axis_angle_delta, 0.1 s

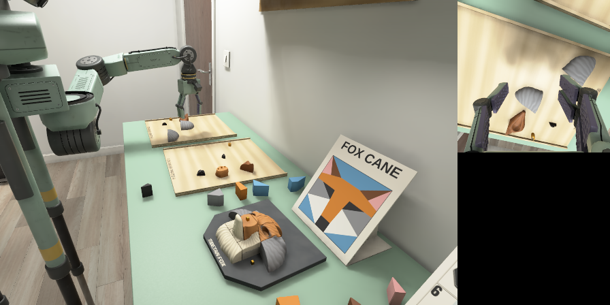R 684 227 954, -1 0 -100, -100 -8 1, 80. Base. Camera 216 -781 1311, 50 74 -45, 83 -55 2

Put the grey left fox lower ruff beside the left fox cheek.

position: 0.9 3.5 -1.6; rotation: 0.01 -0.05 1.00 10.5
base: 0.0 0.0 0.0
